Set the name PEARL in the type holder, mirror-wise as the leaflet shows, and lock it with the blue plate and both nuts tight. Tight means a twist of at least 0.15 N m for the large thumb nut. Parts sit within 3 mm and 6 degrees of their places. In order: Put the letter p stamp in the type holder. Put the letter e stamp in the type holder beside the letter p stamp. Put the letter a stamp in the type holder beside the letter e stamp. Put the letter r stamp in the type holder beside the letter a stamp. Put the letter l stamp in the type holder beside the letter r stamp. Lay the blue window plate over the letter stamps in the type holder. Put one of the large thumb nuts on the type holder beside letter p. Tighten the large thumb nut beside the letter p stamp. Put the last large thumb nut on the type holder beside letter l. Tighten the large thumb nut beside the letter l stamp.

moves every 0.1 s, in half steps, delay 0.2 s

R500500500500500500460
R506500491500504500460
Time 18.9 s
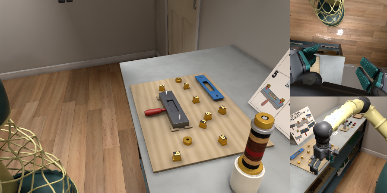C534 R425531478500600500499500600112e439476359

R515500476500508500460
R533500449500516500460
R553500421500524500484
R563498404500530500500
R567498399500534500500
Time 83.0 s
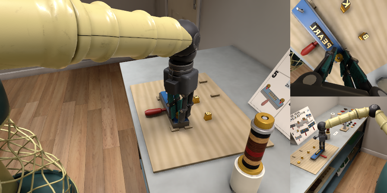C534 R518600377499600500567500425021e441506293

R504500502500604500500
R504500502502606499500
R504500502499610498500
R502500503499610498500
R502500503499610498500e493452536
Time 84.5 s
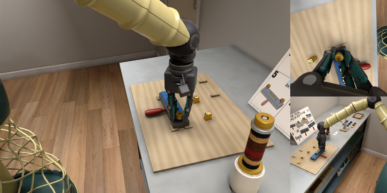C534 R518601378500600501406500533027e436478318

R499500503498410501500
R501500497498392501500e508536458
R502502496500388500500
R500500500500388500500
R499500503500390500500e509552453
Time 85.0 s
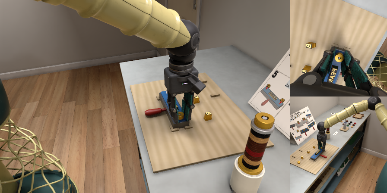C534 R518601377500600500405500468027e438483311

R501500502500392500500
R502502499500394500500
R500502500500392500500
R498500501500392500500
R498500501500392500500
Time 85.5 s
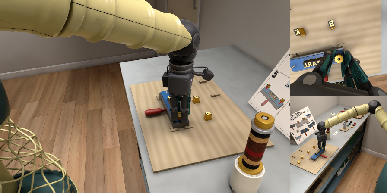C534 R519601377500600500479500402027e440495300

R500498500500396500500
R499500503500396500500
R498500501500396500500
R498502501500398500500
R500500500498398501500
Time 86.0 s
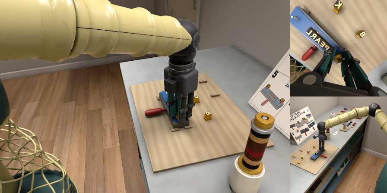C534 R518601377500600500571500430027e440503295

R500500500498396501500
R499500503500396500500
R498498501500396500500
R500500500500398500500
R500500500500398500500
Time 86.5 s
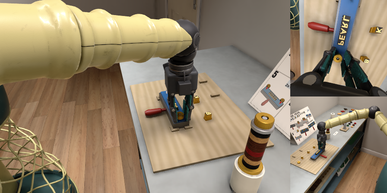C534 R518601377500600500598500520027e441510291

R500500500500398500500
R498500501500396500500
R500500500500396500500
R500500500498396501500
R500500500498398501500
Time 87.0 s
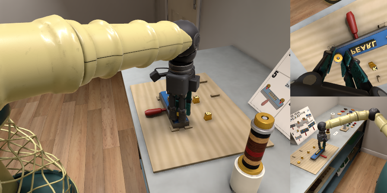C534 R518601377500600500539500592027e441515289

R499498503500408500473
R500498500500444500500
R500500500
hold
hold
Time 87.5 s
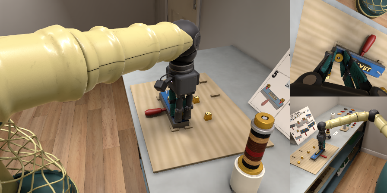C534 R518601377500600500467500594021e442519288

hold
R501500502502544499500
R499500503499586498500
R499500503499604498500
R501500502500606500500
R501500502502604499500
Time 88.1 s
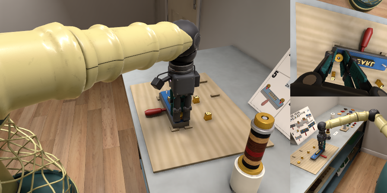C534 R518601377500600499497501600021e442517288

R501500502502604499500
R501500502500604500500
R501500502500604500500e499486506
R502500503500604500500
R502500503500604500500
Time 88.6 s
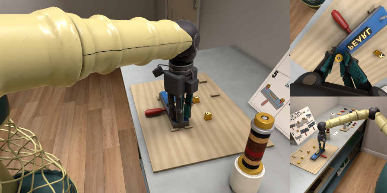C534 R518601377500600499582501558021e441512290

R502500503499604498500
R502500503499604498500
R502500503501602497500
R502500503501602497500
R502500503502604499500
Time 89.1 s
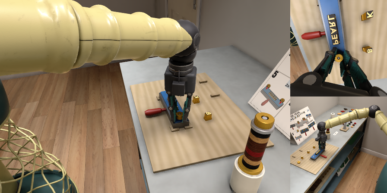C534 R518601377499600499593501465021e441507293

R502500503500604500500
R504500502499606498500
R504500502499608498500
R504500502499608498500
R504500502499608498500
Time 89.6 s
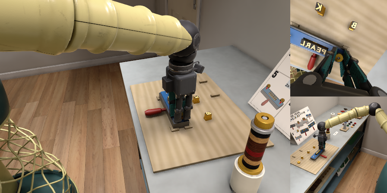C534 R518601377499600500513500401021e440498298

R504500502499608498500e492452539
R504500502499608498500
R504500502499610498500
R503500501499612498500
R503500501499612498500
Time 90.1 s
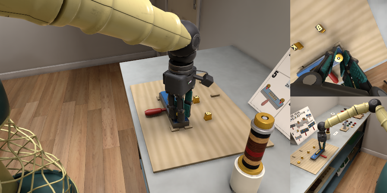C534 R518601377500600501429500429021e439490305

R503500501499612498500e492454553
R503500501499602498514
R503500501499562498506
R503500501500522500500
hold
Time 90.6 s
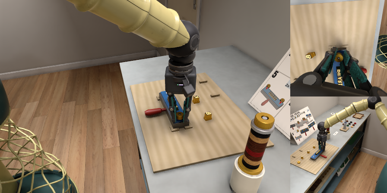C534 R518601377500600501403500524021e437479316

R498498501500490500500
R498498504499448498500
R498500501499406498500
R501502497498390501500
R499502498498388501500
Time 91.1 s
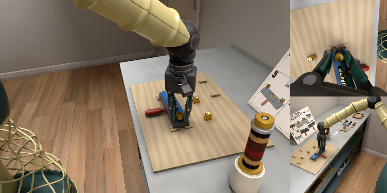C534 R518601378501600500401501517027e437480315

R499500503500388500500
R499500503500390500500e508550454
R500500500500392500500
R502502499500394500500
R499500503500394500500
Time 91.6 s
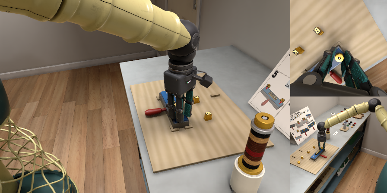C534 R518601378500600500444500417027e439494301

R499500503500392500500
R500500500500392500500
R499500498500394500500
R500500500500396500500
R498498501500398500500
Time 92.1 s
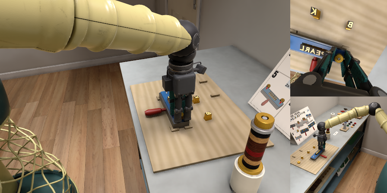C534 R518601377500600500541500409027e440502295

R498500501500398500500
R499500498498396501500
R500500500498396501500
R501500502500396500500
R498500501500398500500
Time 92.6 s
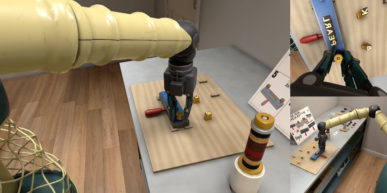C534 R518601377500600500598500483027e441509292

R498500501500398500500
R500500500500396500500
R501500502500396500500
R500500500500396500500
R500500500500398500500
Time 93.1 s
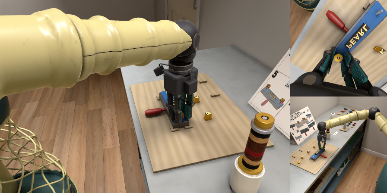C534 R518601377500600500570500572027e441515289

R498500501498398501500
R498500501498396501500
R499500503500410500473
R500500500500450500500
R500500500500484500500
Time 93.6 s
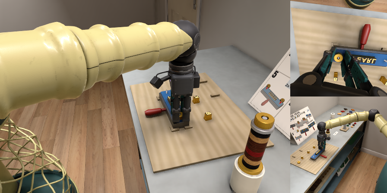C534 R518601377500600499489501599027e442518288

hold
hold
hold
R501498502500544500500
R501498502500588500500
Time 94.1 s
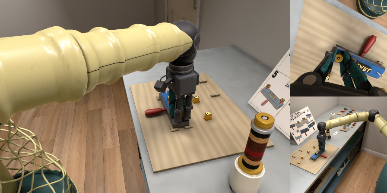C534 R518601377500600500467500594021e442519288

R501498502499602498500
R501498502499604498500
R501498502500604500500e498486504
R501498502500604500500
R501498502499604498500
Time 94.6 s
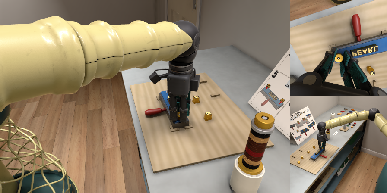C534 R518601377500600500553501585021e442515289

R501498502499604498500
R501498502500606500500
R501498502500606500500
R501498502500604500500
R501498502500604500500
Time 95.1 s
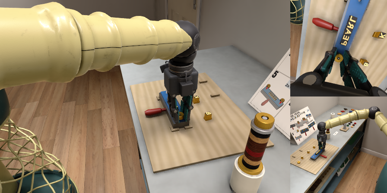C534 R518601377499600500599501513021e441511291

R501498502499606498500
R501500502499606498500
R501500502500604500500
R503498501500604500500
R503498501500606500500
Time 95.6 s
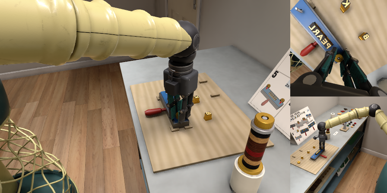C534 R518601377499600500566500425021e441504294

R503498501499608498500
R503498501499608498500
R501500502499608498500
R501500502500608500500e495456535
R501498502500608500500
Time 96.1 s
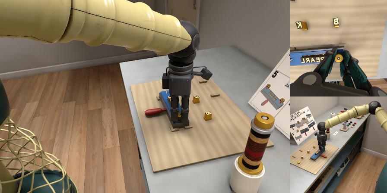C534 R518601377500600501473501404021e440497299

R501498502499610498500
R501498502499612498500
R501500502498612501500
R501500502500612500500
R501500502500602500515
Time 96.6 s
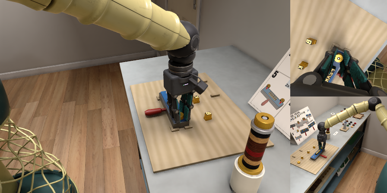C534 R518601377500600501403501474021e438486308

R501500502498562501506
hold
R500498500499504498500
R499498498499490498500
R500498500500448500500
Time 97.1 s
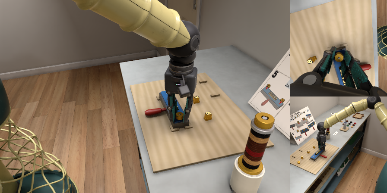C534 R518601378500600500406500533027e437479317

R500500500500406500500
R501502497500388500500
R498500501500386500500
R499498503500390500500e508548454
R501500502500392500500
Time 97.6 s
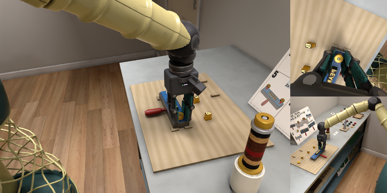C534 R518601377501600500406501465027e438485309

R500502500500392500500
R500500500500392500500
R498498501500394500500
R498500501500396500500
R501500502500396500500
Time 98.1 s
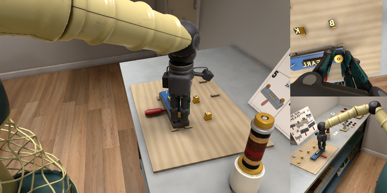C534 R518601377500600500481500402027e440496299

R500502500500396500500
R500500500500396500500
R498500501500396500500
R498500501500398500500
R500500500500398500500
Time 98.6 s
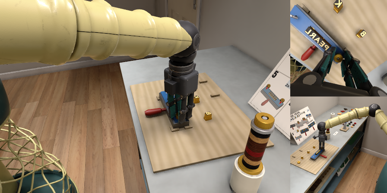C534 R518601377500600500578500437027e441506293

R501500502500396500500
R501500502500396500500
R498500501500398500500
R498500501500398500500
R500500500499396498500
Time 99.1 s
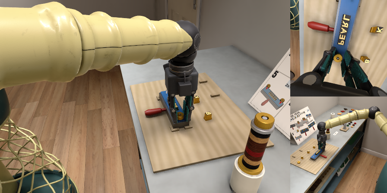C534 R519601377500600500598500520027e441511291

R498500501499396498500
R498500501498396501500
R500498500498398501500
R500500500500398500500
R498500501500398500500
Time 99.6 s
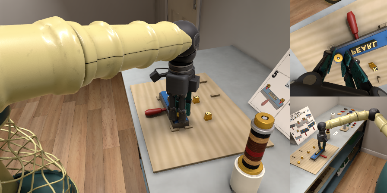C534 R518601377500600499539501592027e442516289

R500500500500406500473
R500500500500444500500
R501500502500482500500
hold
hold
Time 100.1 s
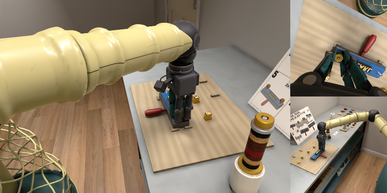C534 R518601377500600500467500594021e442520288

hold
R500500500500542500500e499482506
R500500500500584500500
R500500500500602500500
R499500503500602500500
R499500503500600500500
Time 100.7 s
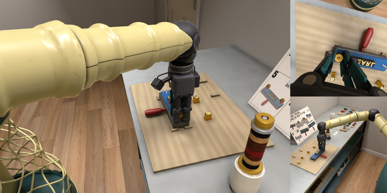C534 R518601377500600500497500600021e442517288

R499500503500600500500
R499500503500602500500
R499500503500604500500
R499500503500606500500
R499500503500606500500
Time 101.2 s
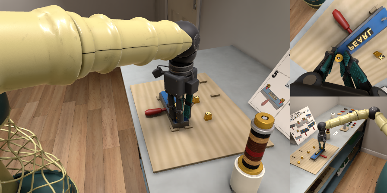C534 R518601377500600500580500560021e441511291

R501498502500606500500
R502498503500606500500
R502498503500606500500
R502498503500606500500
R502498503500606500500
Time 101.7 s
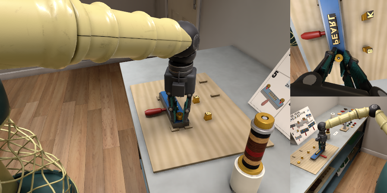C534 R518601377500600500594500465021e441505294

R504500502500606500500
R504500502500604500500
R504500502499606498500
R504500502499606498500
R504500502499594498500
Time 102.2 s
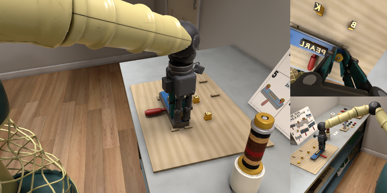C534 R518601377499600500521501402021e440497299

R504500502499578498500
R504500502499570498500e496472527
R504500502499568498500
R503500501499568498500
R503498501499568498500
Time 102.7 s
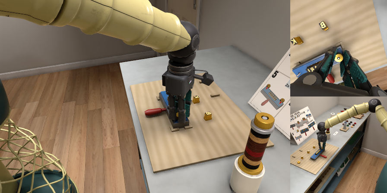C534 R518601377500600501442501418021e439490305

R503498501500568500500
R503498501500568500500
R503500501499568498500
R503500501499568498500
R503500501500568500500e494472538
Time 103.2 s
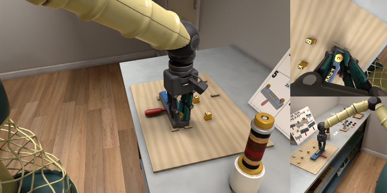C534 R518601377500600501405500470021e438483311

R502500499500568500500
R502500499498570501500
R502500499498568501500
R500500500499554498500e495476539
R501500502499536498500e494478538
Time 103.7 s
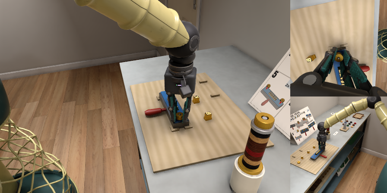C534 R518601378500600500405500533021e436477320

R500500500500496500500e501502497
hold
R500500500
hold
hold
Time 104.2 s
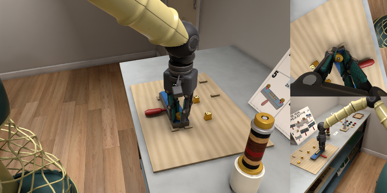C534 R518601377500600500414500551021e436474324

R500500500500500500515
R500500500500500500512
hold
hold
R499498503
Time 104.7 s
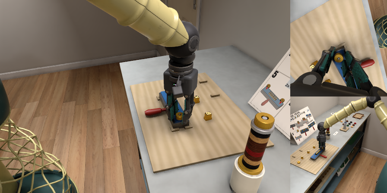C534 R518601377501600500414500551036e436474324

R499484503
R499464503500498500510
R500458514500484500500
R503468527500466500500
R508484548501438502500
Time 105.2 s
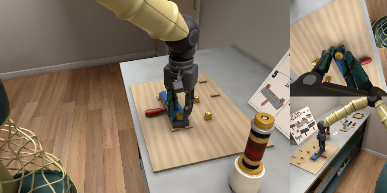C534 R518597378501600500413501549039e434473323

R507496565501414502500
R507500575500400500500
R509500578500396500500
R510500580500396500500
R511502581502394499500
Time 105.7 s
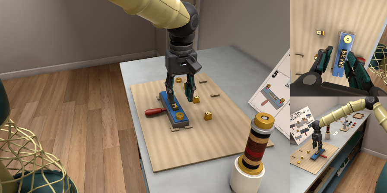C534 R521593396500600500405500469046e440482324

R510500583502394499500
R508498584502396499500
R508500584502396499500
R508502584500394500500
R509504581500394500500e522544550
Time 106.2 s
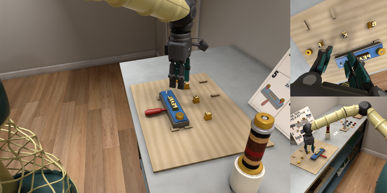C534 R523593416499600500464500407046e447492331

R510506580502396499500e519540553
R510520575502400499500
R508540569502406499500
R506548552502430499500
R503542529500458500500
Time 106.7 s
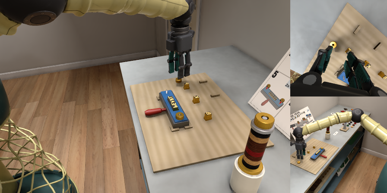C534 R526598439499600500564501423046e455509347

R499524513502480499500
R498508504502494499500
hold
hold
R500508500500500500489
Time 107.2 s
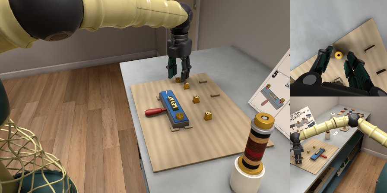C534 R526604443499600500578501438046e456514351

R501516502
R501518502
R500516500
R498510501
R498506501499500498465
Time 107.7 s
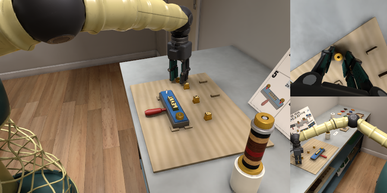C534 R527607443499600500578501438035e456516351

hold
hold
hold
R500496500
R502478499
R501456497
